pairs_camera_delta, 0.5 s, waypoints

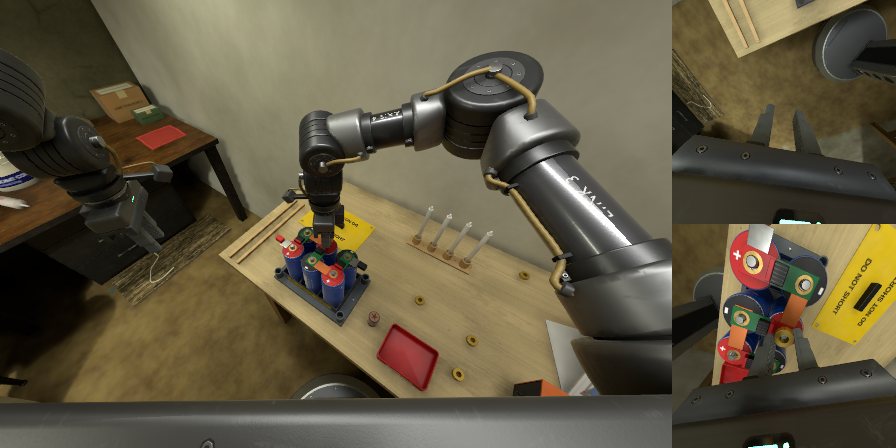R -26 39 601, 0 65 76, 2 -76 65, 27. L -373 33 461, 0 65 76, 36 71 -61, 27. Base. Camera 675, 0 -65 -76

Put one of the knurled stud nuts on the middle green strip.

R: position x=+1 y=+1 z=+0 rotation rx=+0.0 ry=+45.2 rz=+53.0 grip=-27 | L: position x=+0 y=+0 z=+0 | base forward=+0 left=+0 turn_left=+0.0
